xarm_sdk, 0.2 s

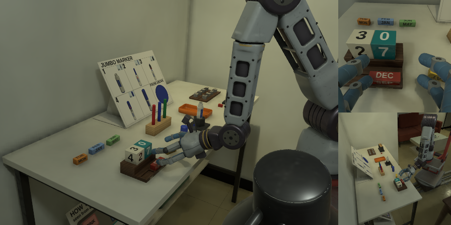R 806 -18 66, 79 -37 -48, -41 -91 4, 73, tips 19 -45 146, 18 44 147, -18 44 147, -18 -44 146. Base. Camera 780 825 536, 2 -93 -37, -100 -4 5
arm.set_servo_cartesian([805.8, -17.6, 65.6, 175.6, -61.0, -20.1])
arm.set_gripper_position(489)
arm.move_thumb(18.7, -44.6, 146.3)
arm.move_index(18.4, 44.0, 146.7)
arm.move_middle(-18.4, 44.2, 146.6)
arm.move_ring(-18.4, -44.2, 146.4)
base.move(0.0, 0.0, 0.0)

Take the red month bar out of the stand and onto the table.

arm.set_servo_cartesian([806.7, -3.8, 62.4, 179.0, -70.3, -25.1])
arm.move_thumb(18.7, -44.4, 146.3)
arm.move_index(18.4, 43.9, 146.6)
arm.move_middle(-18.4, 44.1, 146.6)
arm.move_ring(-18.4, -44.6, 146.4)
base.move(0.1, 0.1, 0.0)
